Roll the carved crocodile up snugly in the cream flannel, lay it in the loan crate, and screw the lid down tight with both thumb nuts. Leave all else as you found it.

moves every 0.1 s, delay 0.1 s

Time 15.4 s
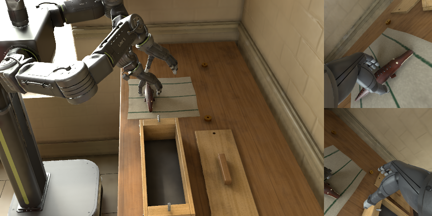C538 R497666517499600500600501508080t513490603i518589604m503589605r489590602l476588586e439633448 L484717551501600500400501495060t512497605i518424605m503425605r489424602l477424591e444645620

L498475502e496474499
L498480501e497476498
L498488501
hold
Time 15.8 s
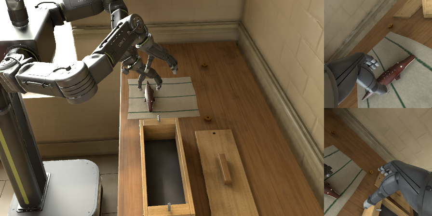C538 R497666517499600500600501508080t513490603i518589604m503589605r489590602l476588586e439633448 L484710551501600500400501495060t512497605i518424605m503425605r489424602l477423591e443638619

hold
hold
hold
R494504501t500505501i500495501m500495500r500495500l500497502 L496499504t500495500i500505500m500505500r500505500l500505501
R489510502t500510501i500490501m500489500r500489500l500492504e496498499 L493499507500499500500t500490500i500511500m500511500r500511500l500510501
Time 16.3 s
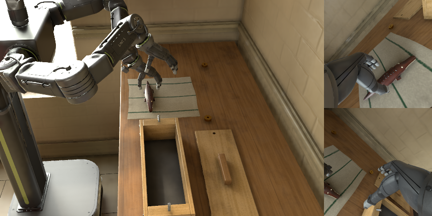C538 R496666517499600500600501508080t513491604i518588605m503588605r489589602l476587586e438633448 L484709552501600500400501495058t512496605i518425605m503426605r489425602l477424591e442637620

R484516504t500511501i500487501m500488500r500488500l500491504e494494498 L490498510t500488500i500512500m500512500r500512500l500512500
R481520505t500512500i500488500m500488500r500488500l501491504e493491498 L488498512t500499500i500501500m500501500r500505500l500505499
R480522505t500511500i500489500m500488500r500488500l501492502e494491498 L487497514500499500500t501495500i500502500m500501500r500504500l499503499
R479525504t500511500i500489500m500488500r500488500l500489501e495491498 L487499515t501500500i500503500m500503500
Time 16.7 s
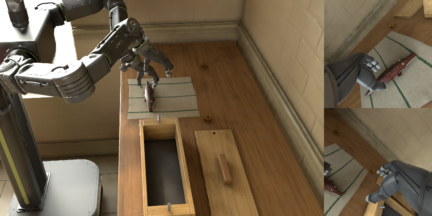C538 R491673518500600500600500508054t513505605i518572606m503573605r490573602l477576591e436630447 L481709555501600500400501494042t512488605i518433605m503433606r489436602l477435592e441637623

R479527504i500493500l500491501e495489500 L487499514500499501500t500496500i500505500e494491510
R478529504t500509499m500499499r500495500l500494500e496487502 L486498514i500502500m500501500e493485508
R478531505t500500499i500497500m500498500r500498500l500498500e498489505 L486498515t500490498i500504499m500502499e492485508
R478533506t500503500i500497500m500496500r500497500l500497500e502496506 L485498516500499500500t500499500i500501500m500501500
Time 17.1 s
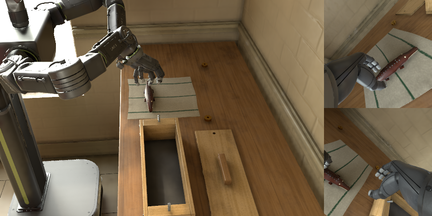C538 R486681519500600500600500508038t513515604i518565606m503566605r490565602l477566592e435627447 L477709559500600500400500493035t513485605i518438605m503437606r489438602l476436592e439634627

R479535508500501500500t500507499i500495499m500497500e507504507 L485498516t500495499i500504499m500503499
R479536509t501521496i500489498m500495499l500498500e511509508 L486498516t500503500i500499500m500501500
R480536510t500500501i500499500m500499500 L487500516t500502500m500499500
R481534510t500495501i500503500 L487502515i500498501m500499501
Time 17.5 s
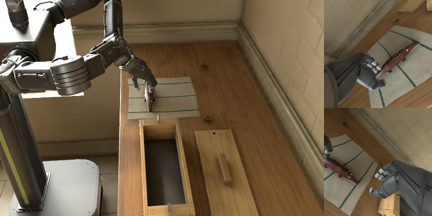C538 R479692522500600500600500507020t513526602i518556604m503561605r490562602l477564592e437628449 L473708564500600500400500492029t513481604i518440605m503439605r489438602l476436592e436632631

R482533510 L486505513m500499500
R482532510 L486508512
R483531510 L488512510
R485531510e513515514 L489514509
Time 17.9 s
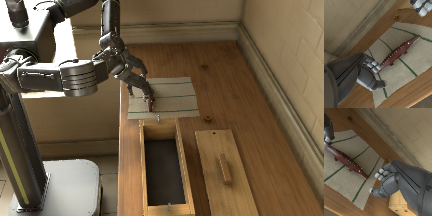C538 R474703525500600500600500507031t513517604i518561605m503562605r490562602l477564592e442634453 L469710568500600500400500492032t513483604i518438606m503438605r489438602l476436592e434634635

R487529509 L490515509
R489527509 L491514508
R491524509 L491513507
R492521508 L493512505
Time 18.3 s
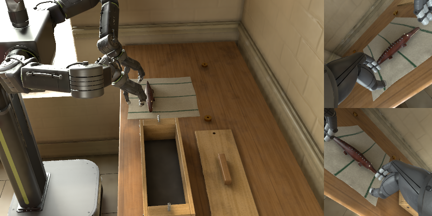C538 R469713528499600500600501507032t513517604i518561605m503562605r490562602l477564592e445638457 L466715571500600500400500492032t513483604i518439606m503438605r489438602l476436592e434637637

R495514505 L495508503
L497504501
hold
hold
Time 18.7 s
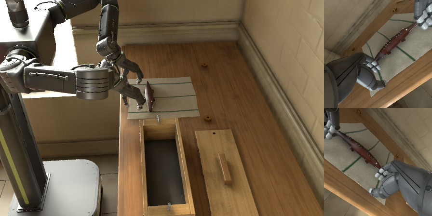C538 R468717530500600500600500507032t513517604i518561605m503562605r490562602l477564592e447641459 L465717572500600500400500492032t513483604i518439606m503438605r489438602l476436592e434638638

R499500500
hold
R498500500 L499500500
R497501499500500499500 L499501499
R496503499 L498502499500500499500
R495504498500499498500 L498503499500500498500
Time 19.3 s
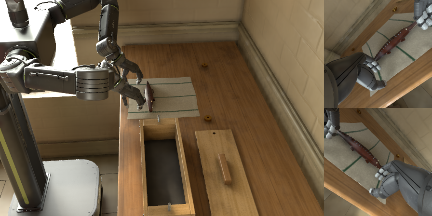C538 R468717529500600500600500507032t513517604i518561605m503562605r490562602l477564592e447642459 L465718572500600500400500492032t513483604i518439606m503438605r489438602l476436592e434639637

R495505499500499498500 L497504499
R495505500500499498500 L497504499500500498500
R496505500500500498500 L497503499500500498500
hold
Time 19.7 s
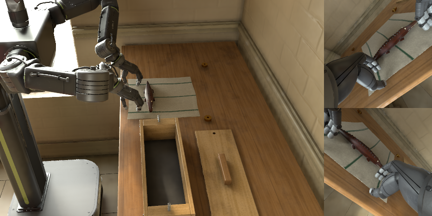C538 R467719529502600500600498508032t513517604i518561605m503562605r490562602l477564592e447643459 L464719572502600500400502492032t513483604i518439606m503438605r489438602l476436592e435640637

hold
R499500500
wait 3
Rt500499501i500500501 L499500500
R499501500 L499501500
L499502500
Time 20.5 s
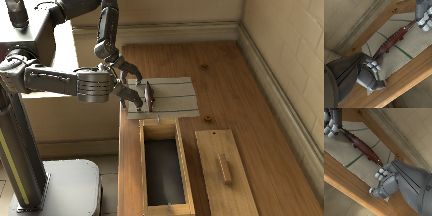C538 R467720529503600500600497507032t513517604i518562605m503562605r490562602l477564592e447643459 L464719572503600500400503492032t513483604i518439606m503438605r489438602l476436592e435641637

R499501500
L500502500
Lt500500501
Rt500498500
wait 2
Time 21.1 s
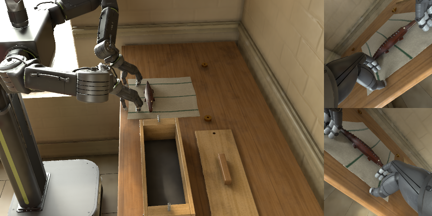C538 R467720529503600500600497507031t513518605i518562606m503562605r490562602l477564592e447644459 L464720571503600500400503492032t512483605i518439606m503438605r489438602l476436592e435641637

hold
R500501500500500501500t500498500
R500501500500500502500t500497500 L499502500500500502500
R500501500500500503500 L499502500500500503500t501500500
R500501500500500504500 L500501500500499504500
L500501500500499503500
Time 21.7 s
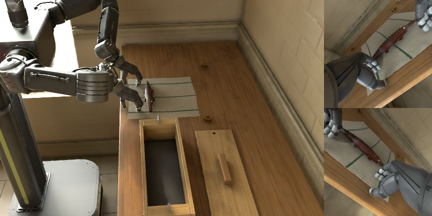C538 R467720529500600500600500507033t512516604i518561606m503562605r490562602l477564592e447643459 L464720571500600500400500492032t513483605i518439606m503438605r489438602l476436592e435640637

R499502500500500503500t500501500i500501500
R499502500
hold
Rt500501500 Lt499500500
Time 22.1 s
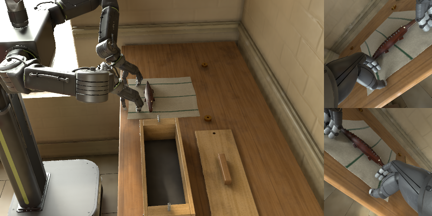C538 R467720529498600500600502507033t513516604i518562605m503562605r490562602l477564592e447643459 L464720571499600500400499491032t513483605i517439605m503438605r489438602l476436592e435640637

hold
Li500499500
hold
Rt500503500i500497500m500498500r500497500l500498500 Lt500496500i500503500m500502501r500503500l500503500
Rt500505500i500495500m500496500r500495500l500495500 Lt500494500i500505500m500504500r500505500l500506500
R499501500t500505500m500496500r500495500 Lm500505500r500505500
Rt500505500i500495500m500496500r500495500l500495500 Lt500495500i500506500m500505500r500505500l501506500
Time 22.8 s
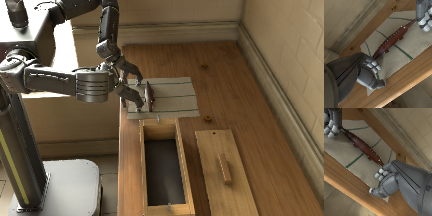C538 R467720529498600500600502507027t513520604i517560605m503559605r490559602l477561592e447643459 L464720571499600500400499491025t512479605i518441605m503441605r489441602l476440592e435640637

Rt500504500i500495500m500496500r500495500l500495500 Lt500495500i500505500m500505500r500505500l501505500
Rt500504500i500495500m500496500r500495500l500495500 Li500505500m500505500r500505500l500505500
Rt500504500i500494500m500496500r500495500l500495500 Lt500495500i500506500m500505500r500505500l500505500
Rt500504500i500494500m500495500r500495500l500495500 Lt500495500i500506500m500505500r500505500l500505500
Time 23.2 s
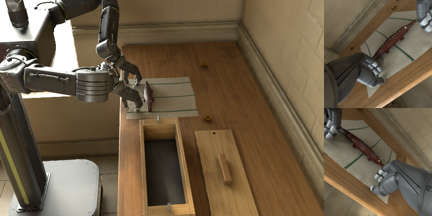C538 R467720529498600500600502507016t513525605i517554606m503554605r490552602l477554592e447643459 L464719571499600500400499491014t513473605i518447606m503447605r489448602l477448592e435640637

Rt500504500i500494500m500495500r500494500l500495500 Lt500494500i500506500m500505500r500505500l500505500
Rt500505500i500494500m500495500r500494500l500495500 Lt500494500i500507500m500505500r500505500l500505500
Rt500505500i500493499m500495500r500494500l500494500 Lt500493500i500507500m500505500r500505500l500505500
Rt500505500i500493499m500495500r500494500l500494500 Lt500493499i500503499m500506500r500505500l500505500
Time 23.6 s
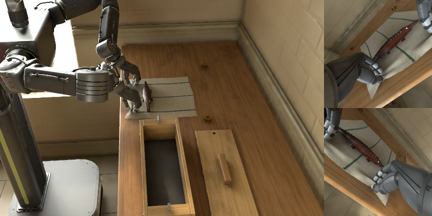C538 R467720529497600500600503507004t513531605i518548606m503548605r490545603l476547592e447643459 L464719571499600500400499491002t513467605i518453607m503453606r489454602l477454592e435640637

Rt500505500i500493499m500495500r500494500l501494500 Lt500493499i500500499m500506500r500505500l500505500
Rt499505500m500495500l501494500 Lt500493499i500500499m500506500r500505500l500505500
Rt499506500i500494499m500495500r500497499 Li500498499m500506499r500505500
Rt499508499i500494498m500495500 Lt500490496i500508497m501503498l501502500
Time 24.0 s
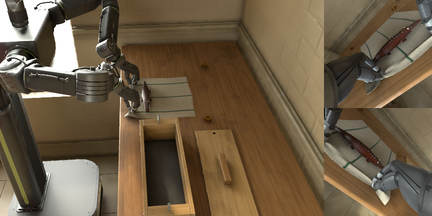C538 R467720529497600500600503507000t513533606i518544606m503542606r489539602l477540592e447643459 L464719571499600500400499491000t513465606i517456606m503457606r489460602l476460592e435640637

Rt500510497m500498499 L498502501500500501500t501478491i499515494m501507496
Rt501523492i498488495m501493497 Lt503469485i498518491m501509495
Rt503532485i497484492m501491495 Lt503468485i498517492
Rt504534484i498483492m501490495
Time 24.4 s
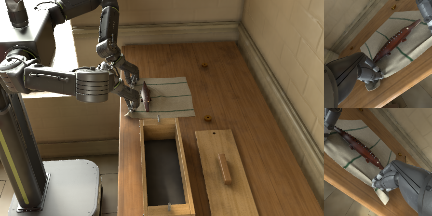C538 R467720529497600500600503507000t512534606i517542605m504541606r489538602l477539592e447643459 L464719571498600500400498492000t511463605i518459605m502458605r489462602l477460592e435640637

hold
Lt506478488
hold
hold
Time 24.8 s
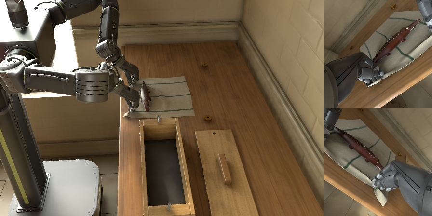C538 R467720529497600500600503507000t512535606i518543606m502540606r489538602l477539592e447643459 L464720572498600500400498491000t511455603i518461605m502461604r489462602l477460592e435640637

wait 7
R499500499 L500499500
R499498499 L500497500
R500495500 L500494500
R501492500 L500491500
R501490500 L501489500
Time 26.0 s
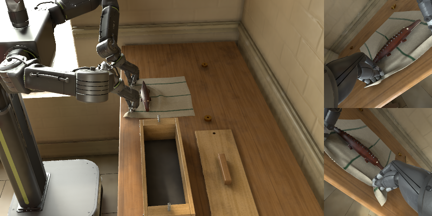C538 R467719529497600500600503507000t512536606i518543606m502540606r489538602l477539592e447642458 L464719572498600500400498491000t511454602i518460605m502461604r489462602l477460592e434639637

R501489500 L502489500
R501490500 L502490500
R502492500 L502491500
L501493500t502508503i500498501m501497501r500496500l500498500
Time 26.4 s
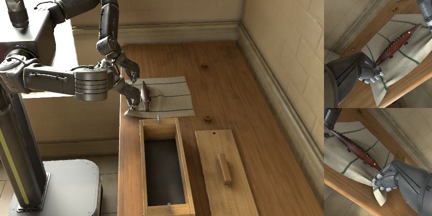C538 R468716529497600500600503507000t512536606i518543606m502540606r489538602l477539592e446641458 L465715572498600500400498491000t511454602i518460605m502461604r489462602l477460592e433637638

Lt502509502l500496500
hold
hold
Lt502499499i499504498m501501499
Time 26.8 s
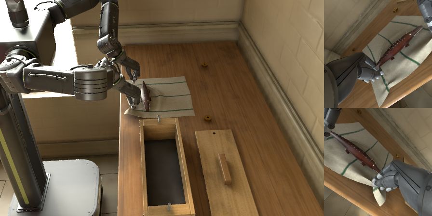C538 R468715529497600500600503507000t512536606i518543606m502540606r489538602l477539592e446640458 L465714572498600500400498491000t512456602i518458605m503460605r489458602l477457592e433637638

Lt502495498i499506498m501502499
Lt503489495i498509496m501503498
R499499500 Lt503488494
R498499500 Lt502495498i498506498m500502499
Lt502492496i499508497m500503499
hold
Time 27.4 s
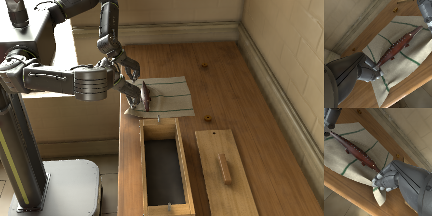C538 R468715529497600500600503507000t512536606i518543606m502540606r489538602l477539592e446640458 L465714572498600500400498491000t511456602i518459605m503460605r489458602l477456592e433637638

Lt502499499i499504498m500501499
Lt501502501i499502499m500499500
Lt502500500i499503499m501500500
Lt503493497i499506497m501502499
Lt502495498i499505498m501501499
Lt503491497i499507497m500502499
